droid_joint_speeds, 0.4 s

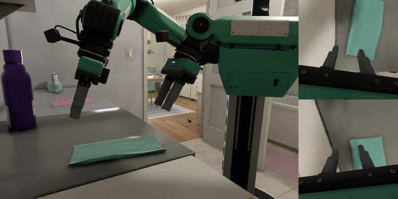R joints -54 141 32 76 106 -63 77, 724 -478 142, 20 -27 -94, -80 -59 0, 44. L joints 93 -13 -88 67 -101 68 -151, 598 -303 142, 27 -38 -89, -80 -60 1, 44. Torso joints 581. Camera 1101 -184 260, -93 -29 -20, -30 95 0

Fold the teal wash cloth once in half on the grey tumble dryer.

done
